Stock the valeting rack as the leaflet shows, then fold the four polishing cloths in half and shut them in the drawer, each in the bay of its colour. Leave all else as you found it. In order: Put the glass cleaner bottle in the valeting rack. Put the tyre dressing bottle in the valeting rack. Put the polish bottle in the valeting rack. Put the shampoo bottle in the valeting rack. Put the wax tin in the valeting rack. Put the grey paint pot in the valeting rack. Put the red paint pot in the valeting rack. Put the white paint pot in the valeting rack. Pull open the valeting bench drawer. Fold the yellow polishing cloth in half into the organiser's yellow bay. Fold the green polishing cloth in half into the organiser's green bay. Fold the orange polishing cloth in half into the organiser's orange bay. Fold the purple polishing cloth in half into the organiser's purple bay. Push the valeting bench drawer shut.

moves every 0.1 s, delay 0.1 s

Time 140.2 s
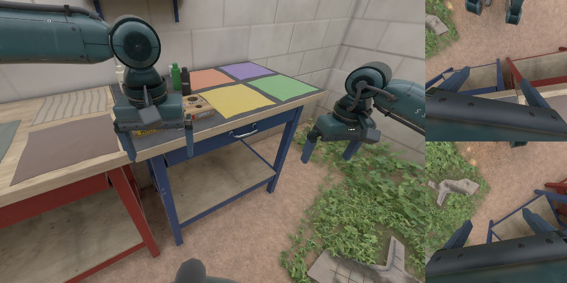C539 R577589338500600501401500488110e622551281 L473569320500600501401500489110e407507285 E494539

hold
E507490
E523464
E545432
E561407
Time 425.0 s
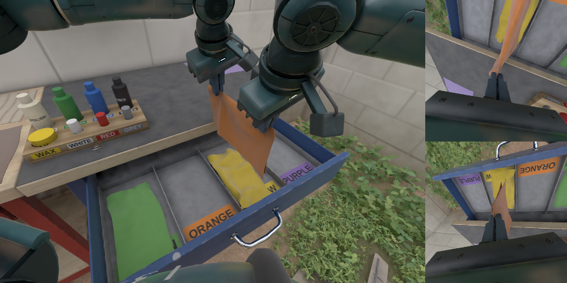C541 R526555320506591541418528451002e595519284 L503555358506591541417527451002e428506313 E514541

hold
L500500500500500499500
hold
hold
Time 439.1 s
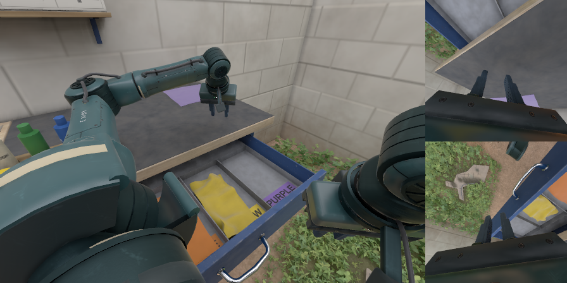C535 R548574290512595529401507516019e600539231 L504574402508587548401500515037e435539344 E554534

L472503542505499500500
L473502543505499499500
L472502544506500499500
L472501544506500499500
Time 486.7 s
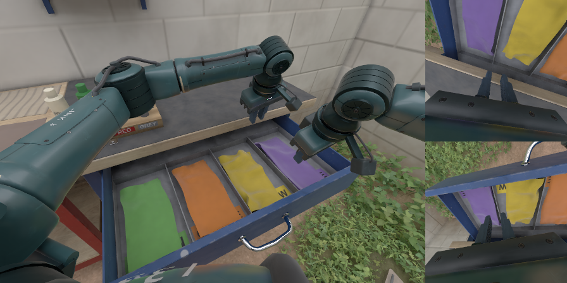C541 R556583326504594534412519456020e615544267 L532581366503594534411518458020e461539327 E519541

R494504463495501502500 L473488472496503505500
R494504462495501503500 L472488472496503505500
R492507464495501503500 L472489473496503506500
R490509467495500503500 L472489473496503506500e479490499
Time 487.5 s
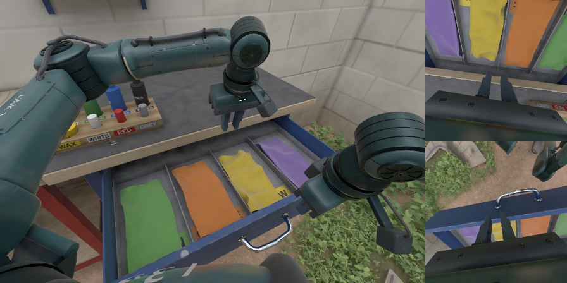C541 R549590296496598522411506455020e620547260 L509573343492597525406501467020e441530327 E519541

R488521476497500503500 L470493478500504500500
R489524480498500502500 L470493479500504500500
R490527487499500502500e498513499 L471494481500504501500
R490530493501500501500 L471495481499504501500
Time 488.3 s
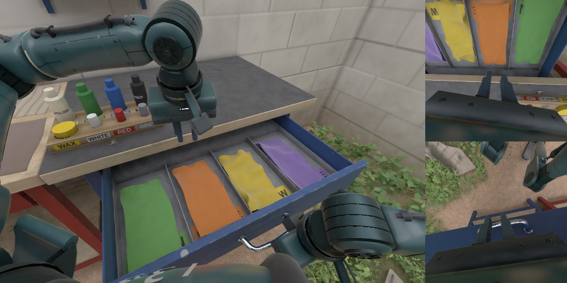C541 R539613284491598519410500456020e618561259 L484566325495596527402501480020e415526319 E519541

R498509500 L492498495
R499503500
L500500500500500500500
hold
hold
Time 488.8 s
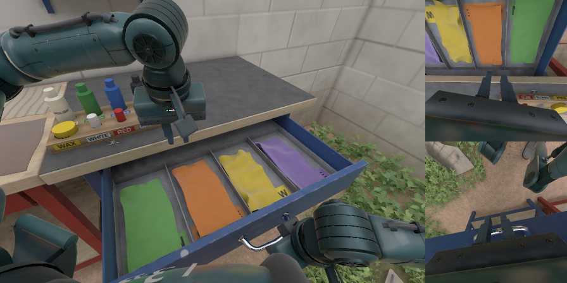C541 R538616284490598520410500456020e617564258 L481566323495596526402500481020e411526317 E519541

R499500504
R498501508
R496501511501500500500
R494500514502500501500
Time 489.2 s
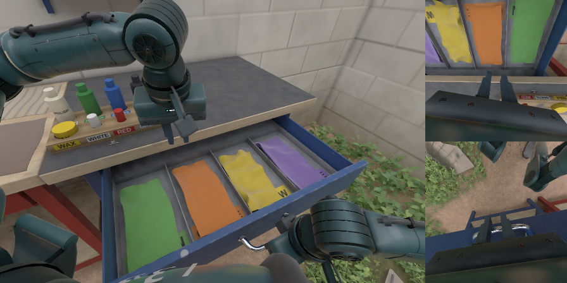C541 R538617286490598520410500455020e616564259 L481566323495596526402500481020e411526317 E519541

R491499520504500502500
R489499524505500502500
R487499528506500502500
R486500531506500503500
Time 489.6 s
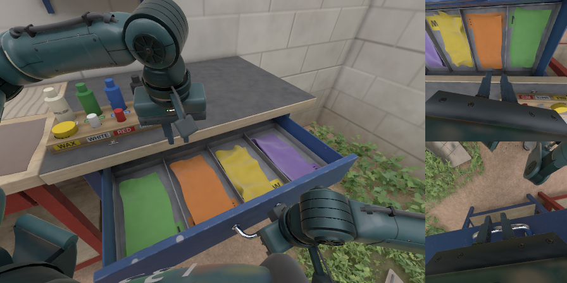C541 R533617295488596526411501455020e612565264 L481566323495596526402500481020e411526317 E519541

R485501532508500504500
R486501532509501504500
R485500532509500504500e492502508
R484499533508500505500
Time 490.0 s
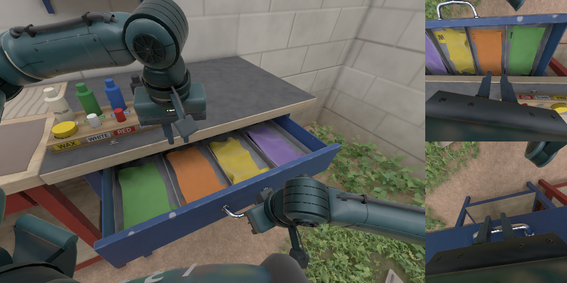C541 R527617309483591537411501455020e608567267 L481566323495596526402500481020e411526317 E519541

R483499534509500505500
R483499535509500504500
R483500534510500504500
R483501533510500505500
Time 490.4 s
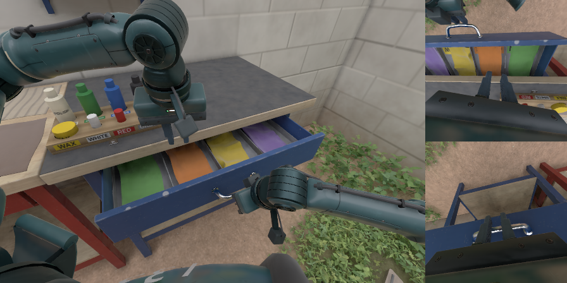C541 R521617321478586547411501455020e604569270 L481566323495596526402500481020e411526317 E519541

R483501531510500505500
R484500532511500505500
R485499532511500505500e488507505
R486498532511500505500e488506505
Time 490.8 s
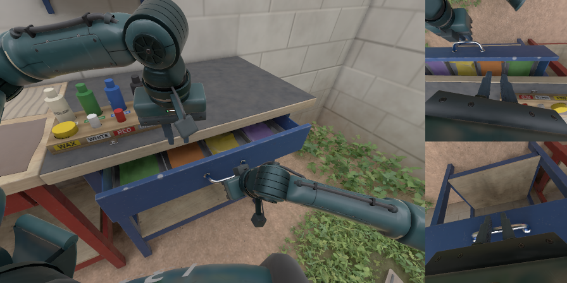C541 R513618335472575559410501455020e598573272 L481566323495596526402500481020e411526317 E519541

R486498531510500505500
R486497531509500505500
R487496530508500504500
R488496529508500504500
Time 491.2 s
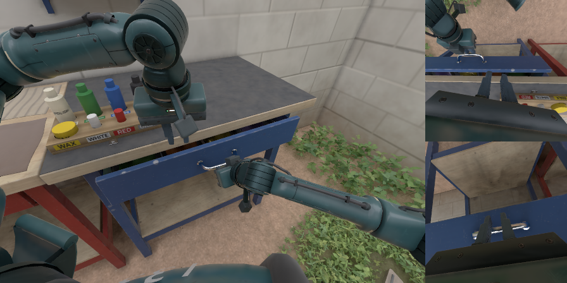C541 R507617348467564569410501456020e592576274 L481566323495596526402500481020e411526317 E519541

R489496527508500504500
R490496524507500503500
R492497520506501503500
R493497517505501502500
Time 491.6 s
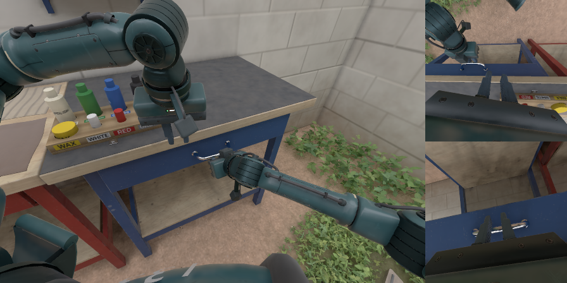C541 R502617359464555575410502455021e585579276 L481566323495596526402500481020e411526317 E519541

R495498514503500502500
R496498511
hold
R500499501
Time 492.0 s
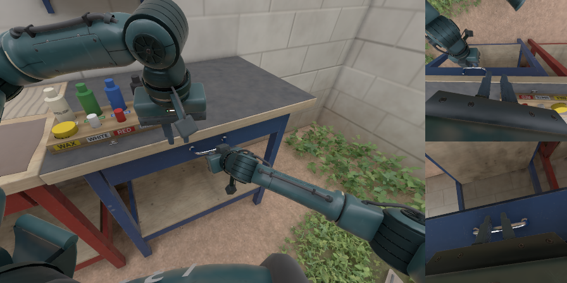C542 R500617365463552577410501456020e580580277 L481566323495596526402500481020e411526317 E519541

hold
hold
hold
hold
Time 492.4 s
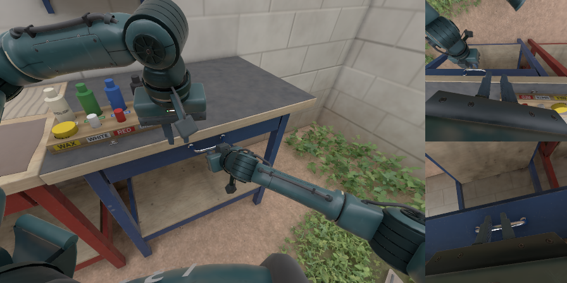C541 R500616365463552577410501456020e580580278 L481566323495596526402500481020e411526317 E519541

R500501499
R500501499
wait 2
R504500493499500499540e507498499 L500500500500500500540
R508500485499500499540e514498496 L500500500500500500540
R512500479498500499540 L500500500500500500540
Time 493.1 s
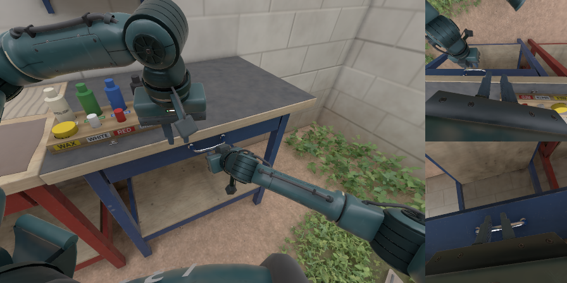C541 R500617363463552577410501456020e581580277 L481566323495596526402500481022e411526317 E519541

R514499475497500499540 L500500500500500500540
R517497474495500498540 L500500500500500500540
R519494476494500497540 L500500500500500500540
R520492478494500497540 L500500500500500500540
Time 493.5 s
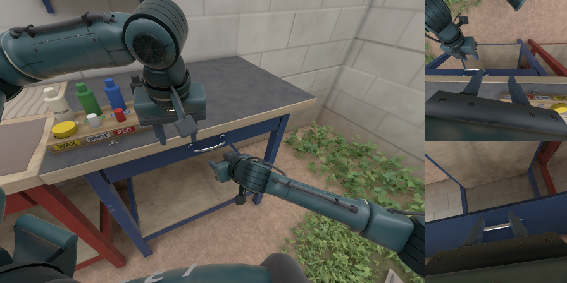C541 R507616353464556574410501456056e590579274 L481566323495596526402500481058e411526317 E519541

R520491478494500497540 L500500500500500500540
R520490479493500497536e521483495 L500500500500500500534
R521489480493500497500e520481495
R522489481493500496500
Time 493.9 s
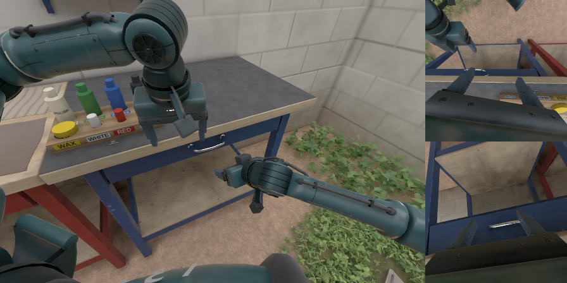C541 R515612344467564569410501456092e600573271 L481566323495596526402500481094e411526317 E519541

R522490482493500497500
R518492485495500498500
R513495489496500498500
R507497495
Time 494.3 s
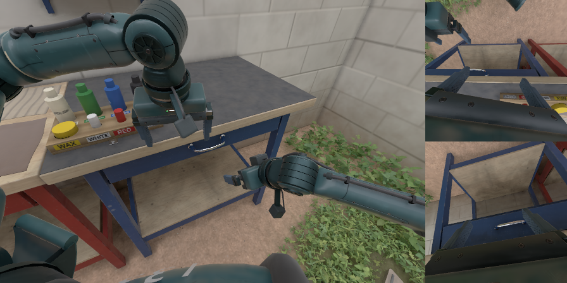C541 R524608336470572563410501456110e608567267 L481566323495596526402500481110e411526317 E519541

R502499499
hold
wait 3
R500500501
hold
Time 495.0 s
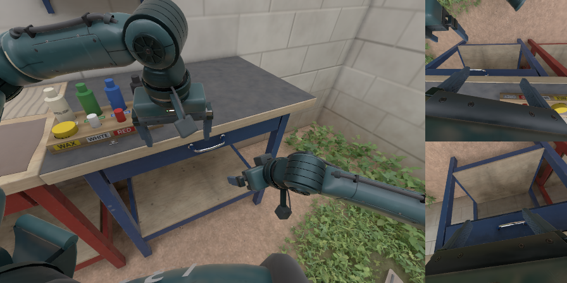C541 R526607335471573561410501456110e609566267 L481566323495596526402500481110e411526317 E519541

R500499501
hold
hold
hold
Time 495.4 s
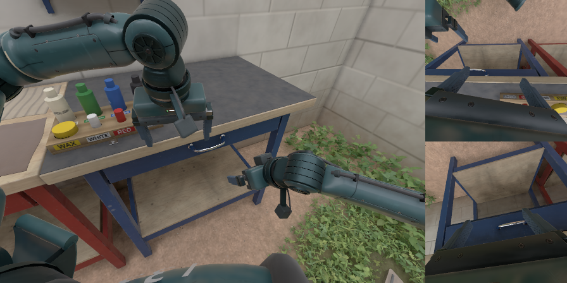C541 R526607335471573561410501456110e609566267 L481566323495596526402500481110e411526317 E519541

hold
hold
hold
hold
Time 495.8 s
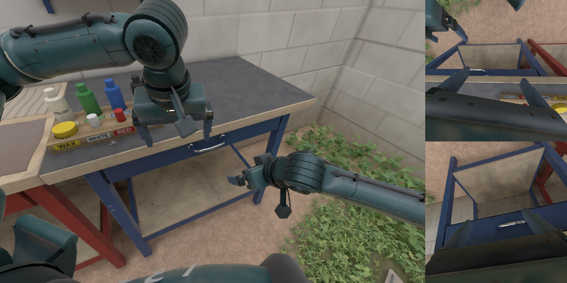C541 R526607335471573561410501456110e609566267 L481566323495596526402500481110e411526317 E519541

hold
hold
hold
hold
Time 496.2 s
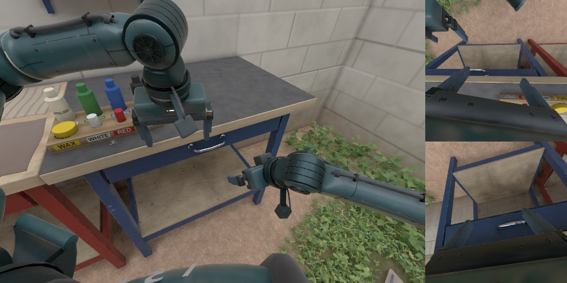C541 R526607335471573561410501456110e609566267 L481566323495596526402500481110e411526317 E519541

done
